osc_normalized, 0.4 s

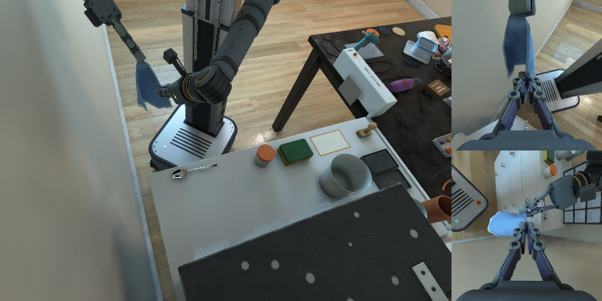R 251 -49 986, 14 71 -69, 59 51 63, 3. L 266 28 904, -16 -73 -66, -98 22 0, 4. Camera 655 334 1450, -48 -10 -87, -42 90 13

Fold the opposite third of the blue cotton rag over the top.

[0.014, 0.077, -0.030, 0.161, 0.211, -0.224, 0.91, 0.025, 0.113, 0.009, 0.150, -0.034, -0.011, 0.88]
